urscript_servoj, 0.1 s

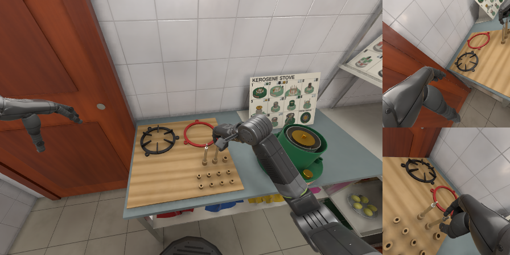R joints 33 19 -32 112 32 -87 11, 463 -72 139, 3 2 -100, 84 55 4, 9, tips 15 29 124, 15 64 126, 7 43 74, -10 40 66, -22 39 59. L joints -1 67 39 123 83 -96 7, 333 417 313, 1 0 -100, -97 26 -1, 96, tips 15 12 123, 21 -106 124, 4 -106 125, -13 -107 122, -28 -104 102. Torso joints 387. Base. Head 5 45. Camera 72 9 632, 70 6 -71, 9 -100 0
servoj([0.5728, 0.3402, -0.5555, 1.9546, 0.5629, -1.5267, 0.1896]) # right
rq_move(231) # right
set_thumb([0.015, 0.029, 0.124]) # right
set_index([0.015, 0.064, 0.126]) # right
set_middle([0.007, 0.043, 0.074]) # right
set_ring([-0.010, 0.040, 0.066]) # right
set_little([-0.022, 0.039, 0.059]) # right
servoj([-0.0201, 1.1730, 0.6733, 2.1508, 1.4439, -1.6733, 0.1202]) # left
rq_move(0) # left
set_thumb([0.015, 0.012, 0.123]) # left
set_index([0.021, -0.106, 0.124]) # left
set_middle([0.004, -0.106, 0.125]) # left
set_ring([-0.013, -0.107, 0.122]) # left
set_little([-0.028, -0.104, 0.102]) # left
set_torso([0.387])
set_base([0.000, 0.000, 0.0000])
set_head([0.0867, 0.7871])

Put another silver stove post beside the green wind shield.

servoj([0.5653, 0.3413, -0.5574, 1.9506, 0.5584, -1.5144, 0.1862]) # right
rq_move(246) # right
set_thumb([0.015, 0.033, 0.124]) # right
set_index([0.016, 0.058, 0.126]) # right
set_base([0.000, 0.000, -0.0001])
